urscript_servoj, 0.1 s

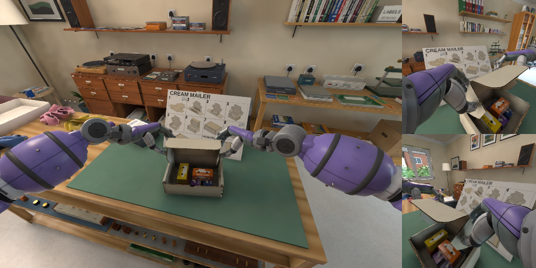R joints 77 51 -67 103 75 -29 35, 544 -64 1001, 0 63 -78, 93 29 24, 34, tips 16 22 124, 21 71 125, 4 72 125, -13 72 122. L joints 70 51 -52 92 100 -41 2, 555 115 1003, -7 -62 -78, -89 40 -24, 35, tips 14 -22 124, 21 -72 125, 4 -71 125, -13 -72 122. Torso joints 471. Base. Head 0 38. Camera 153 0 1373, 79 0 -62, 0 -100 0
servoj([1.3475, 0.8974, -1.1721, 1.7933, 1.3099, -0.5020, 0.6075]) # right
rq_move(163) # right
set_thumb([0.016, 0.022, 0.124]) # right
set_index([0.021, 0.071, 0.125]) # right
set_middle([0.004, 0.072, 0.125]) # right
set_ring([-0.013, 0.072, 0.122]) # right
servoj([1.2144, 0.8821, -0.9025, 1.6121, 1.7370, -0.7146, 0.0266]) # left
rq_move(163) # left
set_thumb([0.014, -0.022, 0.124]) # left
set_index([0.021, -0.072, 0.125]) # left
set_middle([0.004, -0.071, 0.125]) # left
set_ring([-0.013, -0.072, 0.122]) # left
set_torso([0.471])
set_base([0.000, 0.000, 0.0000])
set_head([0.0012, 0.6635])

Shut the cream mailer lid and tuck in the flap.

servoj([1.3072, 0.9163, -1.1664, 1.8319, 1.2266, -0.4551, 0.6407]) # right
rq_move(164) # right
set_thumb([0.018, 0.022, 0.125]) # right
set_middle([0.004, 0.071, 0.125]) # right
servoj([1.1659, 0.9006, -0.8899, 1.6559, 1.7292, -0.6552, -0.0025]) # left
rq_move(162) # left
set_thumb([0.016, -0.022, 0.124]) # left
set_head([-0.0009, 0.6635])
